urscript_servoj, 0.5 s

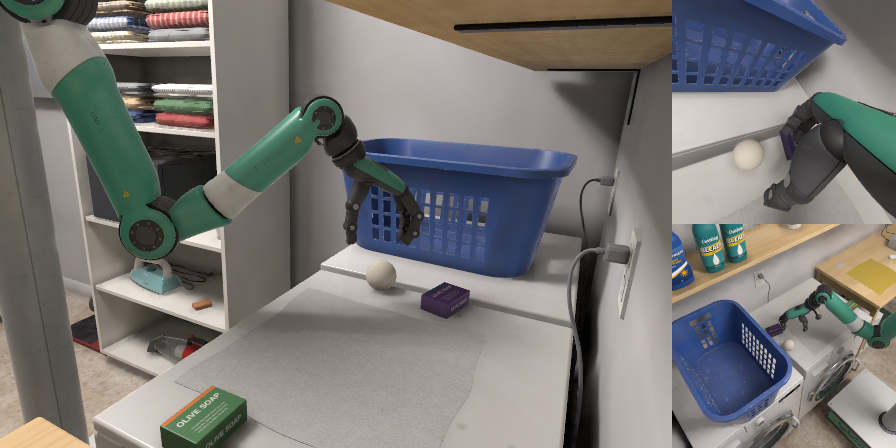R joints -33 13 117 4 -94 -6, 526 335 140, 0 -1 -100, 76 65 -1, 90, tips 21 3 153, 30 113 155, 6 113 154. Camera 866 -482 425, -45 84 -29, 88 48 2
servoj([-0.5815, 0.2218, 2.0489, 0.0684, -1.6344, -0.0994])
rq_move(62)
set_thumb([0.021, 0.003, 0.153])
set_index([0.030, 0.113, 0.155])
set_middle([0.006, 0.113, 0.154])

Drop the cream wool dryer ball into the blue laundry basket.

servoj([-0.6616, 0.2054, 1.9624, 0.0248, -1.5200, -0.0363])
set_thumb([0.022, 0.002, 0.153])
set_index([0.030, 0.113, 0.154])
set_middle([0.006, 0.113, 0.155])
